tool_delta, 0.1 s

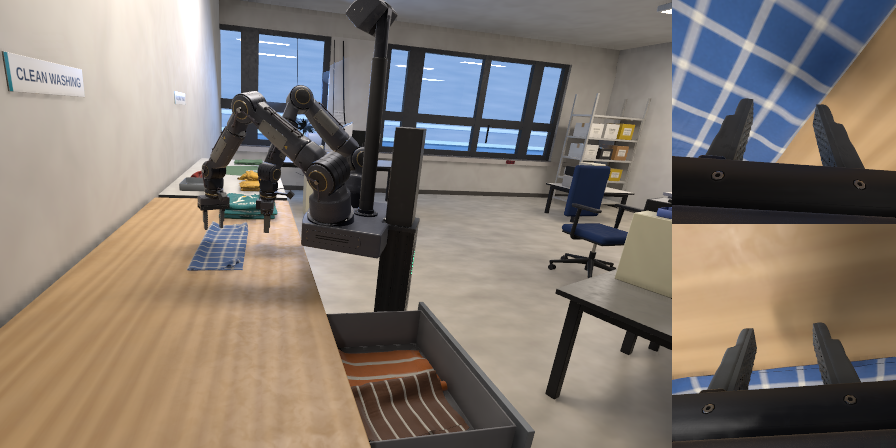R -246 446 1438, -3 100 6, 9 7 -99, 47. L -453 448 1418, -5 100 6, -83 0 -56, 49. Base. Camera 1318, 2 28 96, 100 -7 0

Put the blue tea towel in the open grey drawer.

R497501501500500500504 L500504500501501518503 B500500500
